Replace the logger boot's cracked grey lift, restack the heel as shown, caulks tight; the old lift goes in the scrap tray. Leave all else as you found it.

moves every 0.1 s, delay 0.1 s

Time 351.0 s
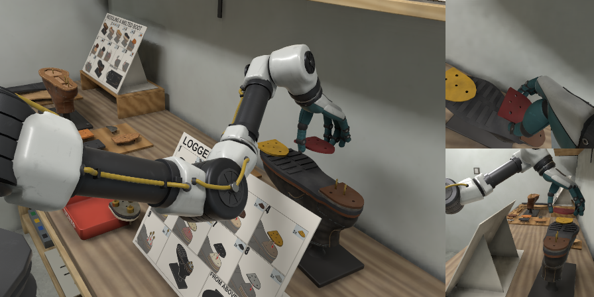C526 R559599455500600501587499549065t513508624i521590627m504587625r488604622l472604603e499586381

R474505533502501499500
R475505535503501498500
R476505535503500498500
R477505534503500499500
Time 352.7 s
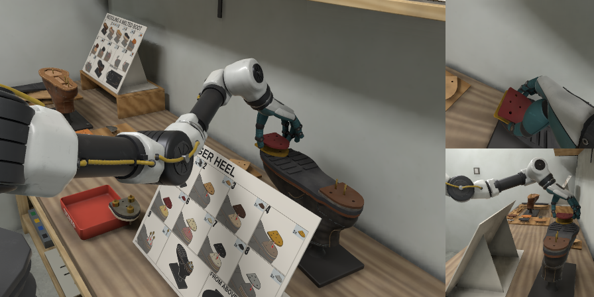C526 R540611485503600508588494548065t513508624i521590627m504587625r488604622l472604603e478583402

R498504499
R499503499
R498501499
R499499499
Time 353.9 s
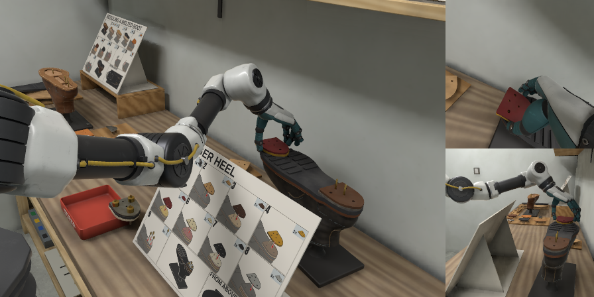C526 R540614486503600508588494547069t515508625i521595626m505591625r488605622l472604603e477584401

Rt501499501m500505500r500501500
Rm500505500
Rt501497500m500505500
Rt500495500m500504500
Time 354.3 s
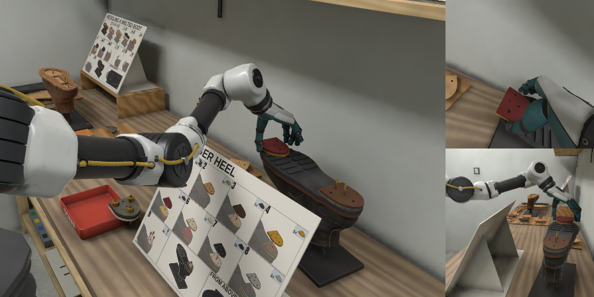C526 R540614486503600508588494547074t516507626i521595626m505597626r488607622l472604603e477584401

R498498498m500504500
Rt500495500
Rt500495500
R499498499t499495499
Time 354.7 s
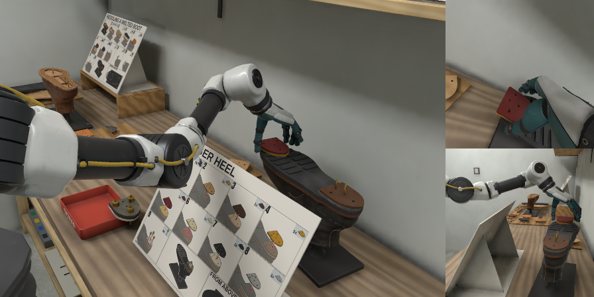C526 R540614485503600508588493547081t516502626i521595626m505602626r488607622l472604603e477584401

Rt499494499
Rt499493498
R499494499t499498499i500503499r500491500l500494503
R499488499t500505501i500501500m499499500
R500481496t500501500i500503499m499500499l500496502
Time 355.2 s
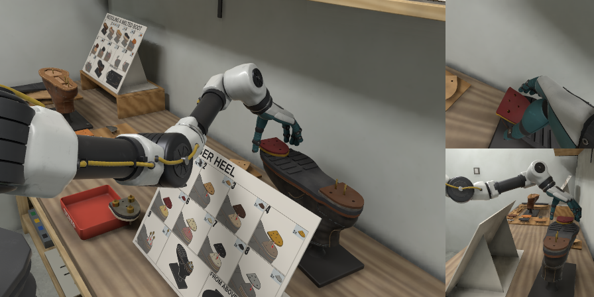C526 R540613486503600508588494547089t515494624i521596626m505602626r488602622l472601604e477584401

R503475491t500505501i500499500m500499500
R510477479499500500500t500499499i500501499m500496500l500501500
R520485464498500500500t500502500i500499500m500498500l500500501
R527493452498499501500t500498499i500501500m500497500
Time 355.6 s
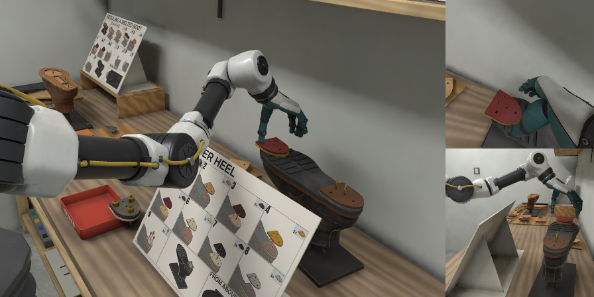C526 R543605480503600508588494547085t515498625i521597625m504599625r488598622l472599605e480584400

R531493447498499501500
R529493447498500501500l500499501
R527493448497500501500l500498501
R527493448l500499501
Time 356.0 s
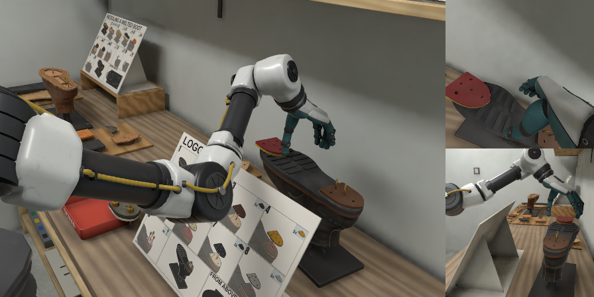C526 R556604459502600505588496547086t515496624i521597626m504598625r488598622l472598606e494589384

R527493448497499500500l500501500
R524497451
R520503457
R514506469499500501500
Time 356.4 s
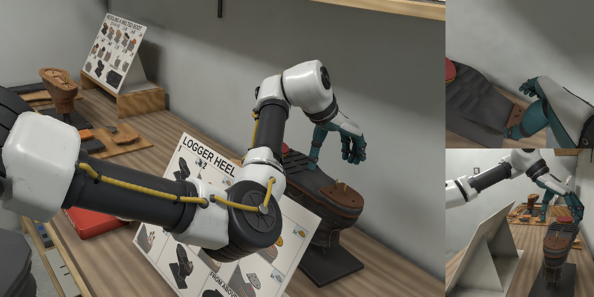C526 R566602441502600501587497548086t515496624i521597626m504598625r488598622l472597606e510586361

R509506479
R504504489
hold
hold
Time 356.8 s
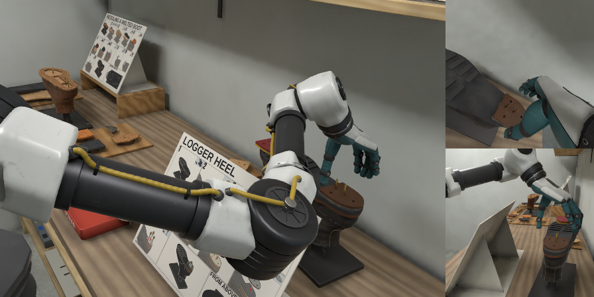C526 R571606431501600501587498549086t515496624i521597626m504598625r488598622l472597606e518577346

hold
hold
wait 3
R499499499
hold
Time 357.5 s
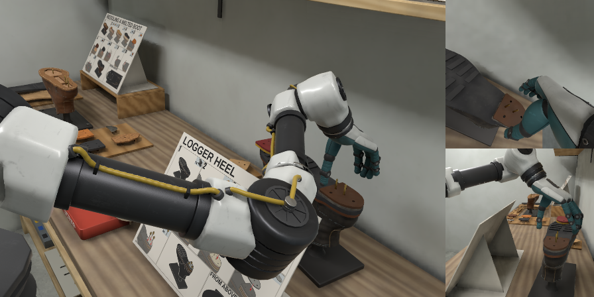C526 R571606432501600501587499548086t515496624i521597626m504598625r488598622l472597606e518576346

hold
hold
R499505500
R499513501
R498520501
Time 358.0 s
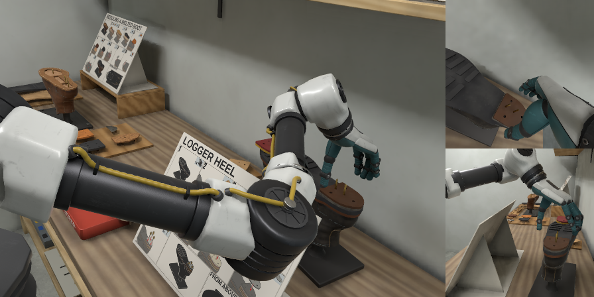C526 R571607432501600501587499548086t515496624i521597626m504598625r488598622l472597606e518577346

R499521501
R499516500500500501500
R499508500
R499502500500500500500
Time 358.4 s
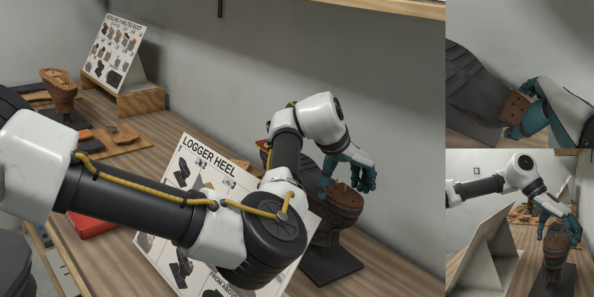C526 R571615432500600501587500548086t515496624i521597626m504598625r488598622l472597606e516582347

hold
R498498499
hold
hold
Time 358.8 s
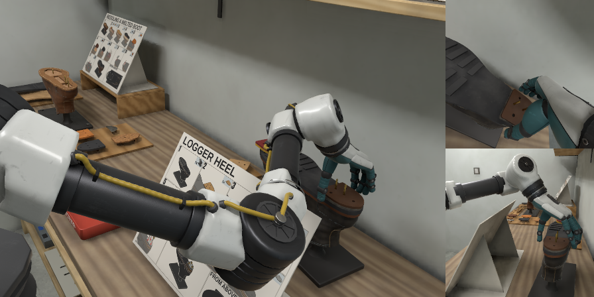C526 R571616432500600500587499548086t515496624i521597626m504598625r488598622l472597606e515583347

Rt499510501i501494501m500494500r500503500l501503499
hold
Rt499509501i501494501m500494500l500503498
Rt500506500i500495501m500494500r500502500l499504498
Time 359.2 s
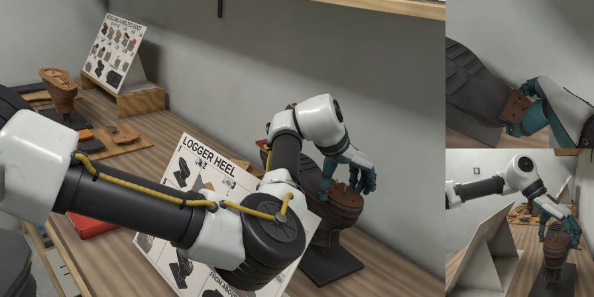C526 R571616432500600500587499548073t514504625i521592626m504592625r488600622l473599605e515583347

Rt500506499i500496500m500494499r500502500
Rt499505499m500495500l500501500
Rt499506499m500495499r500502500l500502499
Rt499510499i499496500m499495499
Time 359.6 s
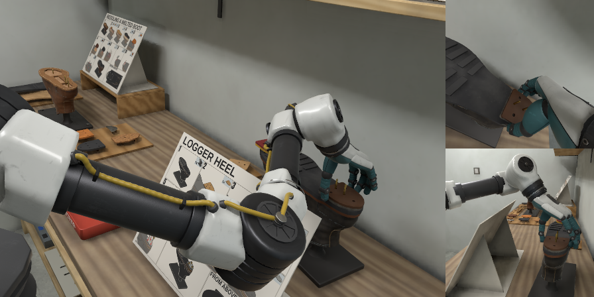C526 R571616432501600500587499548067t514506624i522589627m504589625r488602622l472602603e515583347

Ri499494500r500502500
Rm500495500r500502500
hold
Rt500509500i500495500r500502500
hold
R499497499
R499494499
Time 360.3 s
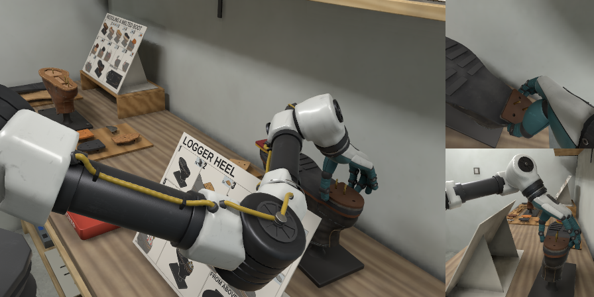C526 R571616432501600500587499548066t514507624i521588626m504588625r488606622l472604602e515583347

R499492499
R498490500
R498491500
R498492499
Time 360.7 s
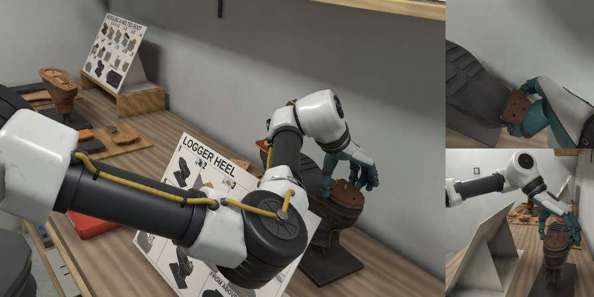C526 R571614432501600500587499548066t513506624i521588626m504588625r488607622l472604602e516582347

R499493499
hold
hold
hold
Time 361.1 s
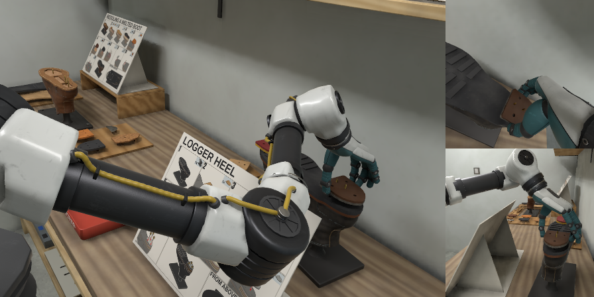C526 R571612432501600500587499548066t513506624i521588626m504588625r488607622l472604602e516581347

R498501499
R498504498
R498505498500500499500
R498504499501500498500
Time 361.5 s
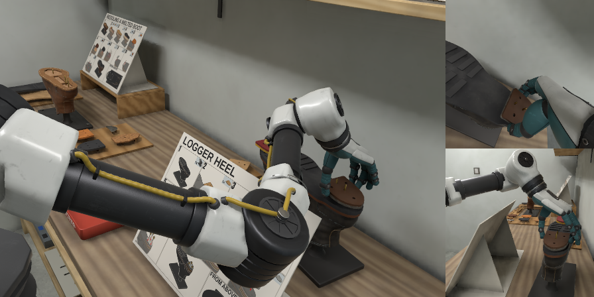C526 R571613432501600501588499548066t513507624i521588626m504588625r488607622l472604602e516581347

R498503500
R498501499
hold
R499499499
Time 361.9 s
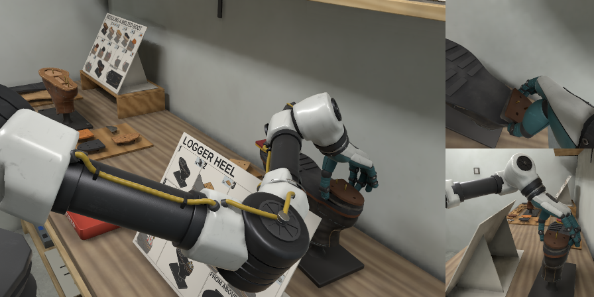C526 R571615432502600501587497548066t513507624i521588626m504588625r488607622l472604602e516581345

hold
hold
hold
Rt504494501i500504500m500506500
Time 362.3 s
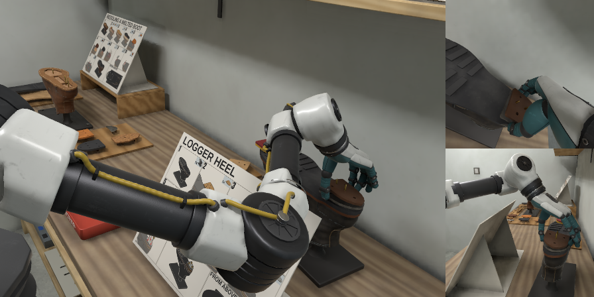C526 R571615432502600501587497548065t513507624i521588626m504587625r488607622l472604602e516582345

Rt504495501i500505500
Rt504495500i500506499
Rt500494500i500505499m500506500
Rm500503500
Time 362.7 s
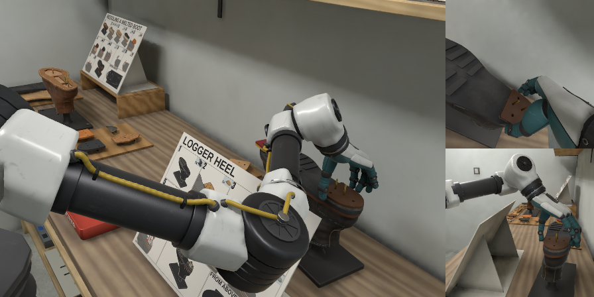C526 R571615432502600501587497548076t517502625i521593626m504593625r488607622l472604602e516582345

Rt498496500
Rt498496500
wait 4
R499499500
R499499500500500501500
